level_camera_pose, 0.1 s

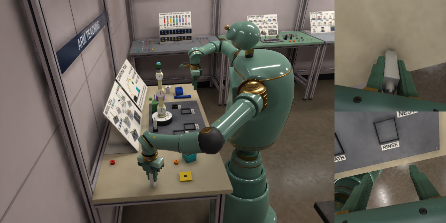R 149 671 1500, -1 100 0, -4 0 100, 63. L -106 825 837, 1 100 0, 89 -1 -46, 20. Base. Camera 1727, -2 50 87, 100 5 0
R537668625499600500496500600063 L474706459501600500589499454020 B500500500

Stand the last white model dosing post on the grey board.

L473703464501600500590499457011
